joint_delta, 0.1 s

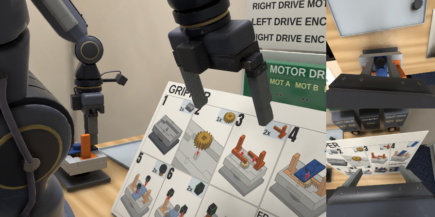R joints -4 -14 3 130 -30 44 22, 352 -240 272, 42 0 -91, -1 -100 0, 110. L joints -5 25 -10 121 -26 36 3, 377 236 101, 0 -1 -100, -25 -97 1, 39. Torso joints 532. Base. Camera -29 -571 379, 61 76 -22, 79 -62 1

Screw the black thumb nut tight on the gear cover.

L499500500499501502501494 B500500500
